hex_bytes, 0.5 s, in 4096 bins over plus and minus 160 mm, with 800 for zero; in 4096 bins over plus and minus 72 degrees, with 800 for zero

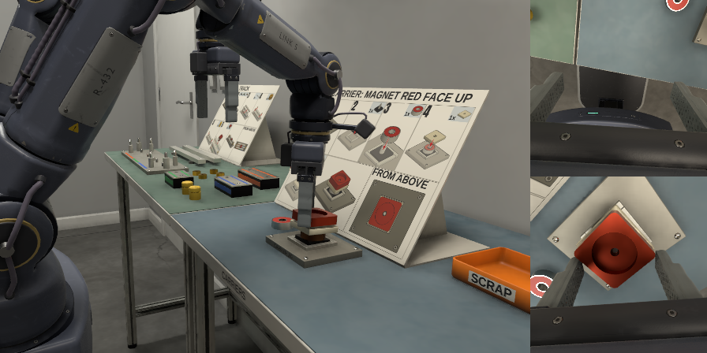R 69 210 731, -3 100 -1, -16 -1 -99, 73. L -94 60 887, 0 100 0, 55 0 -84, 110. Camera 275, 0 20 98, 100 -1 0

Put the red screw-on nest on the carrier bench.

8208017FB8037FC5BC6FC81D81D806800800801000
